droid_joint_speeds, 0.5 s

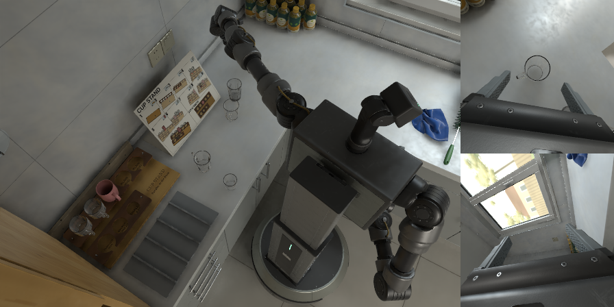R joints -27 19 -45 136 22 1 -93, 342 -84 196, 90 39 20, 12 21 -97, 110. L joints 98 76 -132 28 -60 64 -158, 387 796 169, 46 -32 -83, -57 -82 0, 104. Torso joints 764. Base. Camera -577 -133 1468, 32 37 -87, 69 -72 -5

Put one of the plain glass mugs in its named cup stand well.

[0.00, 0.00, 0.00, 0.00, 0.00, 0.00, 0.00, 0.00, -0.19, 0.02, 0.23, 0.10, 0.14, -0.11, 0.13, 0.05, 0.000, 0.000, 0.000, 0.000]
